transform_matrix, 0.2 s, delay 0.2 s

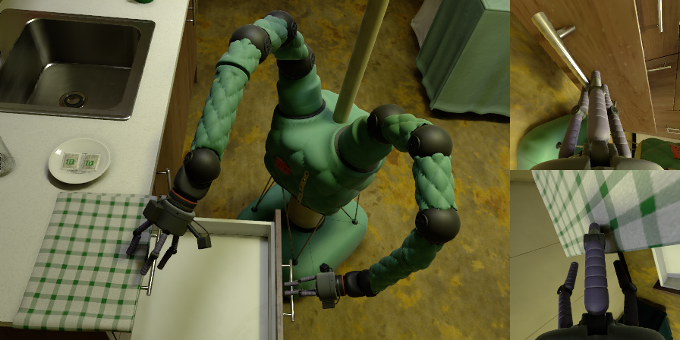R 790 77 921, 76 13 -63, -43 -64 -64, 73. L 432 249 515, 66 -67 -34, 24 -24 94, 19. Camera 983 509 1822, -48 -40 -78, -72 69 8
right matrix: 0.485 -0.426 0.763 0.790 -0.759 -0.639 0.126 0.077 0.434 -0.640 -0.634 0.921; gripper: 0.073
left matrix: 0.710 0.239 0.662 0.432 0.704 -0.238 -0.669 0.249 -0.003 0.941 -0.337 0.515; gripper: 0.019

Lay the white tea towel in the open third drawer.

right matrix: 0.427 -0.356 0.831 0.808 -0.664 -0.747 0.021 0.060 0.614 -0.561 -0.556 0.921
left matrix: 0.708 0.243 0.663 0.432 0.707 -0.241 -0.665 0.251 -0.002 0.940 -0.343 0.514; gripper: 0.000
